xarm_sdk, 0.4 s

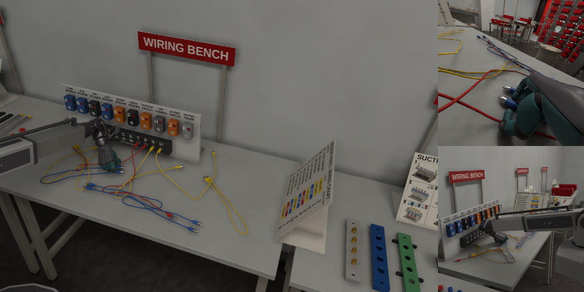R 714 -56 -3, 29 -33 -90, -75 -66 1, 8, tips 18 28 104, 18 65 103, 6 36 86, -9 32 79, -18 33 70. Base. Camera -51 -1108 1047, 68 44 -58, 57 -82 6
arm.set_servo_cartesian([714.2, -55.6, -2.5, 179.4, -26.1, -48.2])
arm.set_gripper_position(70)
arm.move_thumb(18.1, 27.6, 103.8)
arm.move_index(18.4, 64.6, 103.5)
arm.move_middle(6.2, 35.9, 86.5)
arm.move_ring(-8.5, 31.9, 78.6)
arm.move_little(-18.1, 32.5, 70.4)
base.move(0.0, 0.0, 0.0)

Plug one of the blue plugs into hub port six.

arm.set_servo_cartesian([714.0, -56.2, -6.2, 179.9, -26.0, -48.4])
arm.set_gripper_position(5)
arm.move_thumb(17.5, 33.1, 103.9)
arm.move_index(18.4, 58.9, 103.5)
arm.move_middle(6.4, 36.7, 87.1)
arm.move_ring(-8.6, 31.1, 77.3)
arm.move_little(-17.8, 32.8, 70.8)
base.move(-0.1, 0.1, 0.0)
